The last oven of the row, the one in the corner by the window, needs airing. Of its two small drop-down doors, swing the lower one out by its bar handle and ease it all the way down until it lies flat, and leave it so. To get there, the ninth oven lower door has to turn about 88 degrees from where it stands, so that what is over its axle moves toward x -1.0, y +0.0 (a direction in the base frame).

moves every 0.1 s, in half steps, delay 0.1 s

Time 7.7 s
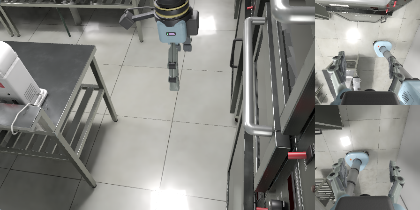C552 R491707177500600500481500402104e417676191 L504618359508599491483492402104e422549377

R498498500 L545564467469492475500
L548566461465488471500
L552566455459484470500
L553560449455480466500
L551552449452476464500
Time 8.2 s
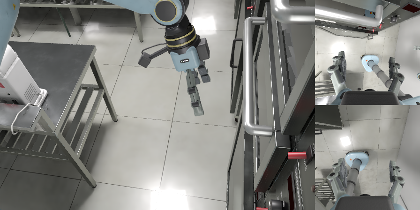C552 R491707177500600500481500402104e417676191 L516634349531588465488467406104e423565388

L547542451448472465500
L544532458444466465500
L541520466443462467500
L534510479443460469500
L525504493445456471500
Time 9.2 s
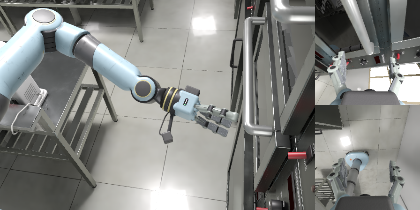C552 R491707177500600500481500402104e417676191 L531644342593510466500404471104e411617402

L480506540465464487500e471566493
L480508538471468491500
L481508532477474494500
L484506524483480496500
L487504513490488497500
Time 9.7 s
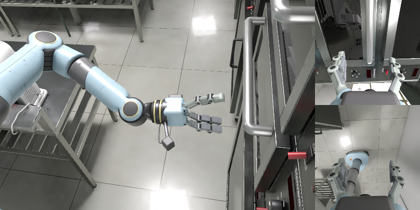C552 R491707177500600500481500402104e417676191 L526646352600496494496400498104e405630400

L495500507496494498500
hold
hold
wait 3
L498498498
hold
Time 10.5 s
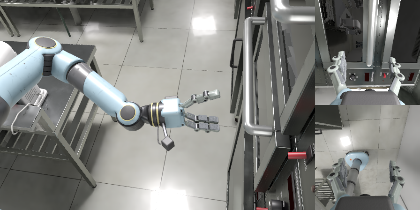C552 R491707177500600500481500402104e417676191 L525646354600495498495400501104e405631400

hold
L500498500500500498460
L508498501500500496460
L520498498499500492460
L534498497497500488460
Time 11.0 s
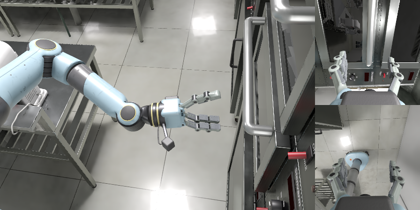C552 R491707177500600500481500402104e417676191 L526646354600493498493400501089e403640397

L542494496496500484460
L546492496496500482473
L548490495496500482500
L544490496497500486500
L538492496499500488500
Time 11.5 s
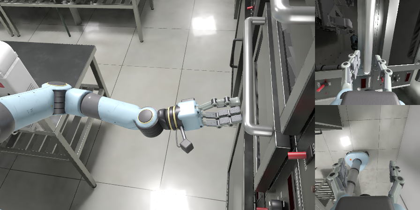C552 R491707177500600500481500402104e417676191 L538644352598479499479402504042e409664379

L528494499
L518496500
L508496499
hold
L498500500
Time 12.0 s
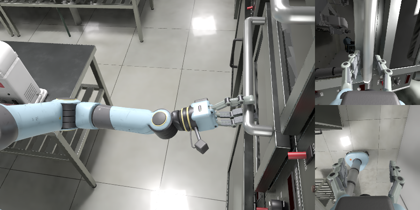C552 R491707177500600500481500402104e417676191 L544643352597475499475403505042e413668374

L498500502500500500472
hold
hold
hold
hold
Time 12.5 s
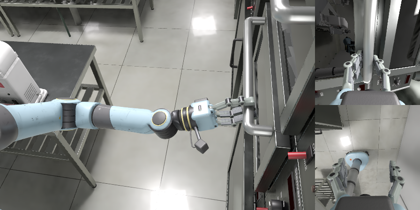C552 R491707177500600500481500402104e417676191 L544643352597475499475403505024e413668374

hold
hold
hold
L492502501
L484504502
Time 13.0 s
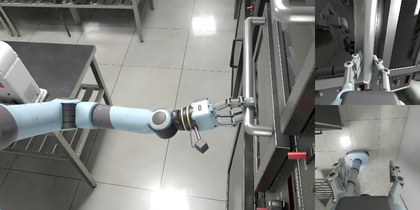C552 R491707177500600500481500402104e417676191 L544643352597475499475403505023e412667375

L472510505
L460514506500498504506
L447522509503498506500
L439528512503498506500
L437534512
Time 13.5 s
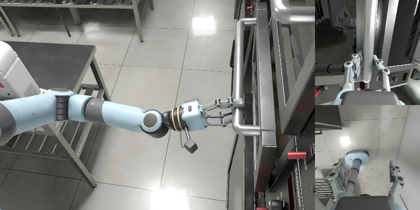C552 R491707177500600500481500402104e417676191 L535646354597476498476403505024e404661383

L437540512503498506500
L437546512503498508500
L439550512
L443554512501500506500
L445558511503500506500
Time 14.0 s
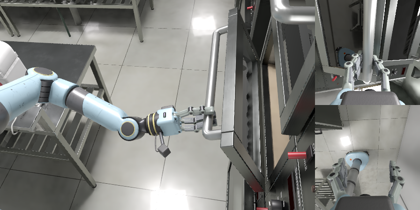C552 R491707177500600500481500402104e417676191 L518658357598479498479402505023e393650392

L449562511503500506500
L455564510503498506500
L459566510503498506500
L461568510
L465572507503498506500
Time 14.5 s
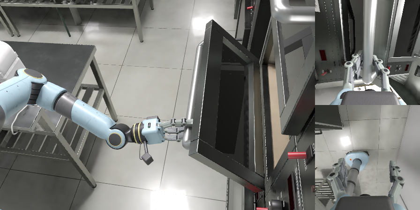C552 R491707177500600500481500402104e417676191 L507676359599483497484401504022e383654389

L469574507503498506500
L475572507
L478572506501498506500
L482568504
L486564503502498504500
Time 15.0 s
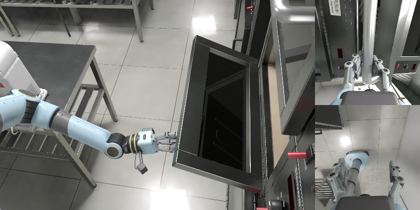C552 R491707177500600500481500402104e417676191 L502695360599487497487401503022e376665378

L490558503502498504500
L492552503502498504500
L496548502502498504500
L498544502500496504500
L498538502500496504500
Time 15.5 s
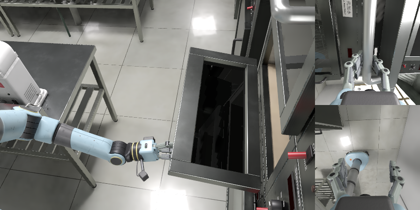C552 R491707177500600500481500402104e417676191 L502709360599490497490401503022e377673369

L498532500
L498528500
L498522500502498502500
L498516502
L496510502
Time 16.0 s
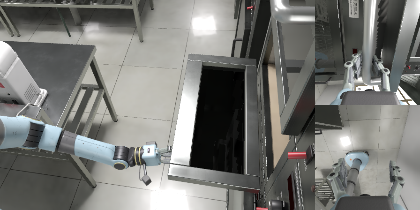C552 R491707177500600500481500402104e417676191 L503715360600490498491400502022e379677365

L496508502
hold
hold
L494506503500500502517
L492504503
L482500502
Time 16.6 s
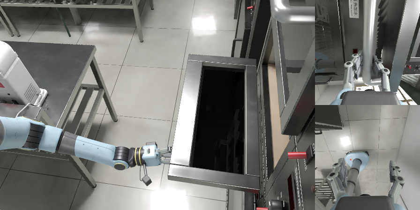C552 R491707177500600500481500402104e417676191 L502716360600491498491400502031e379677365

L472498501
L452502501
L436504500
L422506502
L418506502500500500540
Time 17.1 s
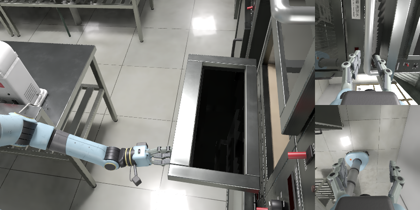C552 R491707177500600500481500402104e417676191 L490717361600492498492400502040e369672368

L424504501500500500540
L434504500502500498540
L450504501502500498540
L464502502500500500540
R500500500 L482500500
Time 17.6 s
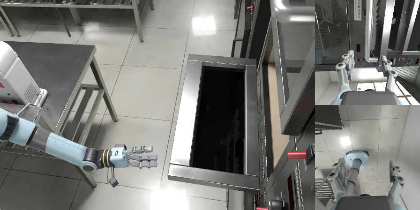C552 R491707177500600500481500402104e417676191 L473718361600492498492400501085e358667369

hold
hold
hold
hold
hold
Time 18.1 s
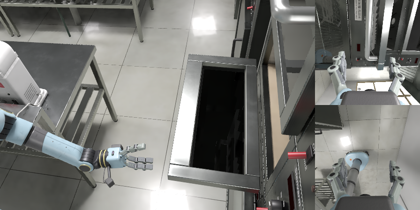C552 R491707177500600500481500402104e417676191 L471718361600492498492400502104e358666369

hold
hold
hold
hold
hold
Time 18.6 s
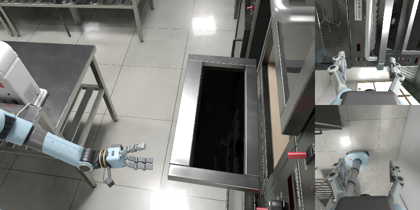C552 R491707177500600500481500402104e417676191 L471718361600492498492400502104e358666369

hold
hold
hold
hold
hold
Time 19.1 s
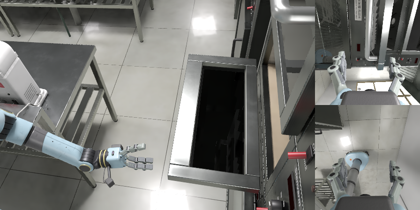C552 R491707177500600500481500402104e417676191 L471718361600492498492400502104e358666369

done
